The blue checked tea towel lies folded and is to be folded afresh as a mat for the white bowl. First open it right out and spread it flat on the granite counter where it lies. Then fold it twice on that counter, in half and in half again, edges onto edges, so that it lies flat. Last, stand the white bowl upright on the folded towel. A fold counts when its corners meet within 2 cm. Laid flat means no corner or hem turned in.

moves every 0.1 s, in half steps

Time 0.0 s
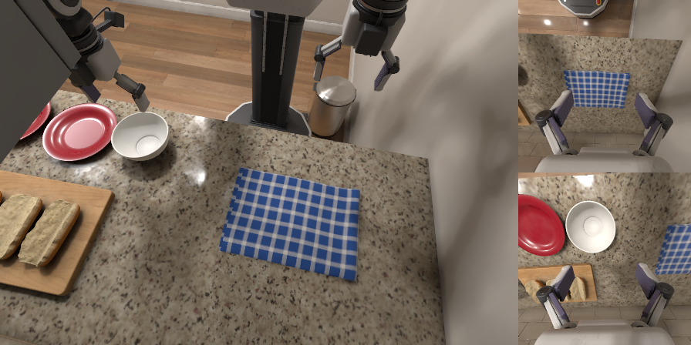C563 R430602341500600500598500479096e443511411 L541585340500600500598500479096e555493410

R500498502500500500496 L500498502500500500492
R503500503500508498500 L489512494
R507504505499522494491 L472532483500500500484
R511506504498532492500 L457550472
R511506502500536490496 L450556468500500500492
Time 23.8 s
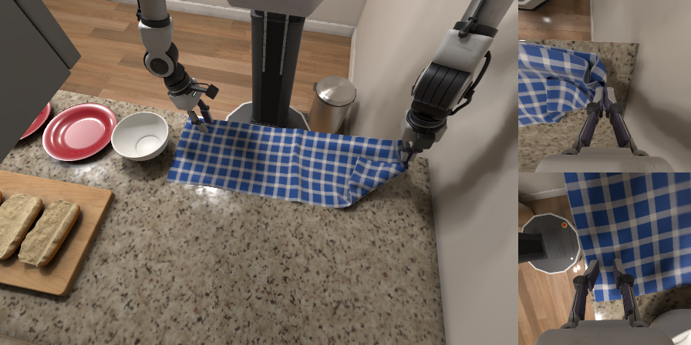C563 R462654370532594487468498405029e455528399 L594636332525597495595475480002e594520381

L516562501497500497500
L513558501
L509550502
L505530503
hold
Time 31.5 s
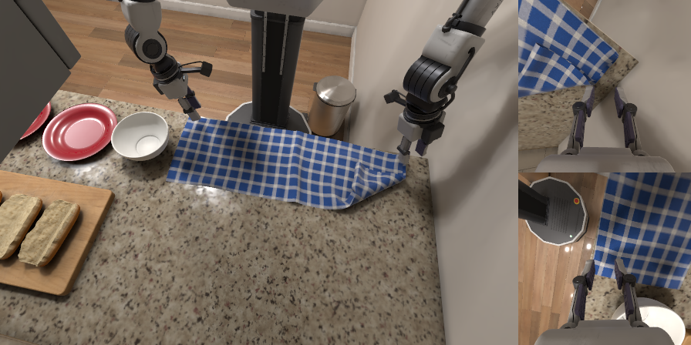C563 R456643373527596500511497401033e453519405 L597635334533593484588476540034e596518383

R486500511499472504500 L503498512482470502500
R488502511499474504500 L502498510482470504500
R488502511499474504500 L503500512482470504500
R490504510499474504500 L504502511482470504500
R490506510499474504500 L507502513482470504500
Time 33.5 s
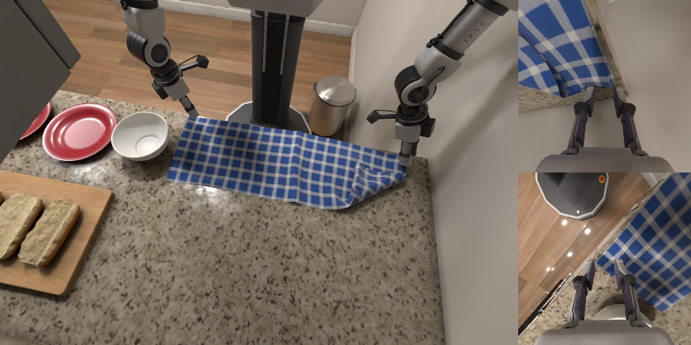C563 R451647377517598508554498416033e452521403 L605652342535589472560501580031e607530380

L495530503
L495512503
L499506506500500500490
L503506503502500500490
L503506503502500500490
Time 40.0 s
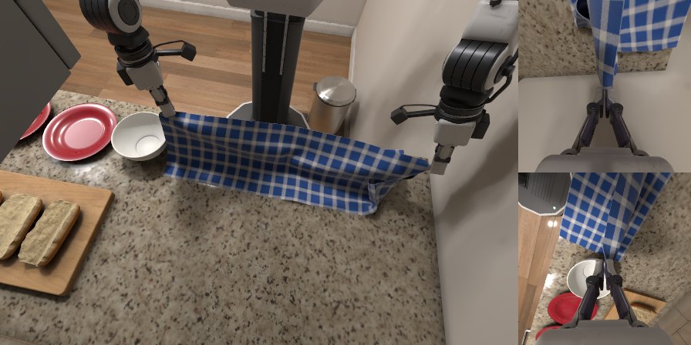C563 R448615349511599489527487405002e454509413 L597618315522592467545521587002e600514389

R482450416474534503500 L484458424482486520500
R481474418476534501500 L485478428483486518500
R481490420476534501500 L485492428483486518500
R481500422478534501500 L483500430485486515500
R482502424477534499500 L483502432485488515500
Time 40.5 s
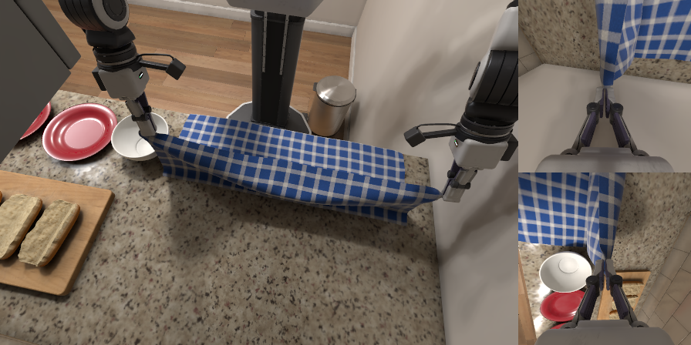C563 R444608329504595469500469405002e453512411 L593613296513590458530537588002e595517384

R480502425477534497500 L483504432483488514500
R480504425476534495500 L483504430481488514500
R479514419476532493500 L483514428478488513500
R478528415473530489500 L482526424476488513500
R475548409471530488500 L481548420474488514500
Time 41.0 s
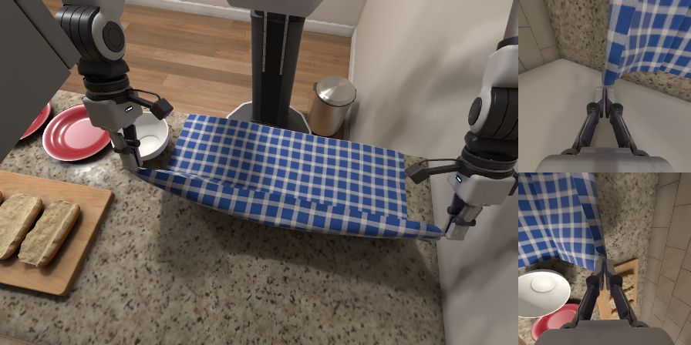C563 R439610310498588453474454415002e450521403 L590615279508584446517552584002e589527375

R473564410471528488500 L482562418474488514500
R476574417473524487500 L484570424474490512500
R480574427473520489500 L485568432476490511500
R482572436476518491500 L488566443480492510500
R482572445478516492500 L490564451483492508500
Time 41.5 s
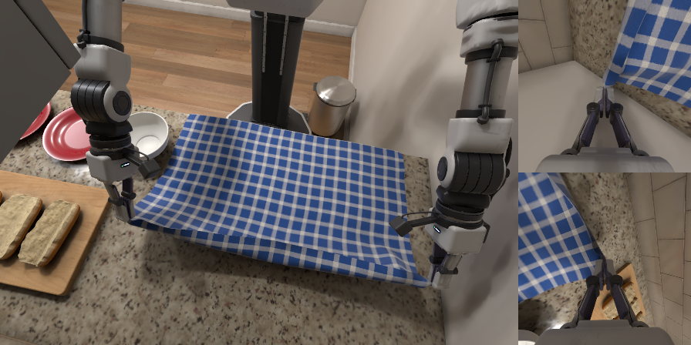C563 R434626289495577437454442432002e445543392 L586630260505574432504567574002e583548365

R484572452480514492500 L491564459485494507500
R485572460482510494500 L491562465487496505500
R489566468486508493500 L492558473491496504500
R491558475489508494500 L493552479493496504500
R492548483491506494500 L495544487492498502500
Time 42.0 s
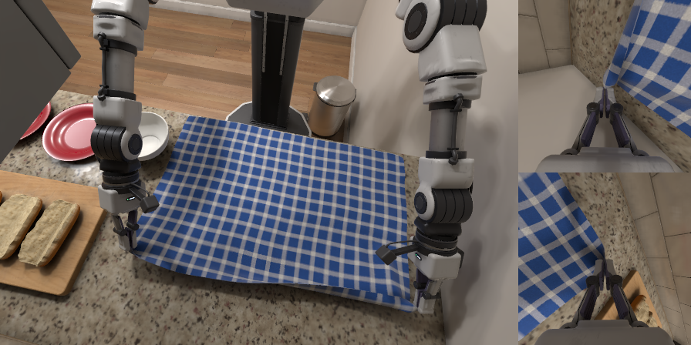C563 R431642279494570429445438444002e442565387 L585644250505568427498573568002e579569361

R494544489493504495500 L496538493492498502500
R495528497495502497500 L498524498
hold
hold
hold
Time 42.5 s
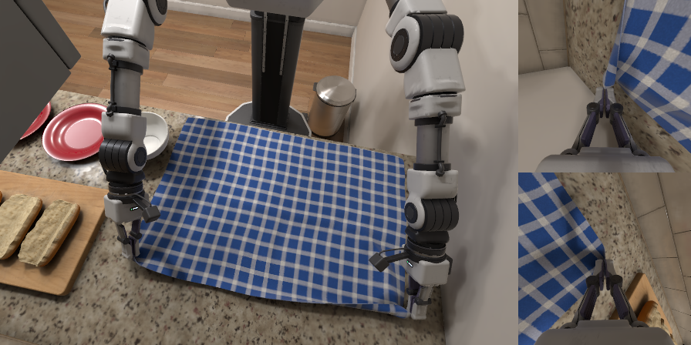C563 R431648276494568427442438447002e441573387 L584650248505566425497576565002e578578360

R499498506
hold
hold
hold
hold
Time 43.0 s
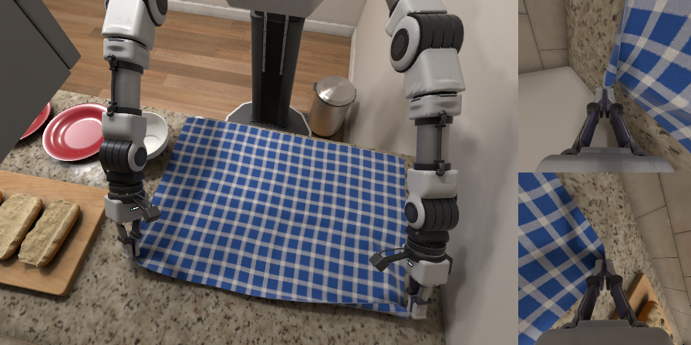C563 R431648276494568427442438447002e441574387 L584650248505566425497575566002e578578360

R498496509 L498494509
L498492509
R497496507
hold
hold
hold
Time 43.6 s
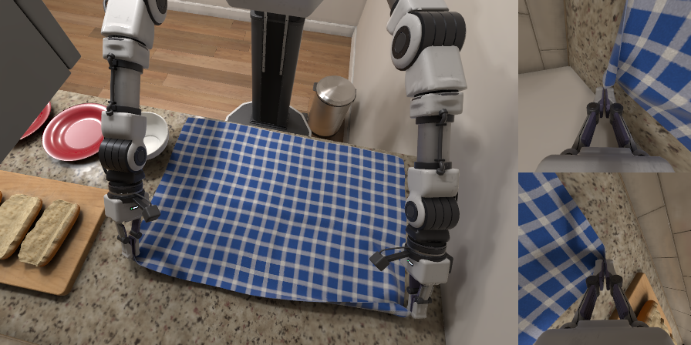C563 R430648277494568427442438447002e441573387 L584650248505566425497575566002e578577360

R499498506500500500534 L497496507500500500534
hold
hold
hold
hold
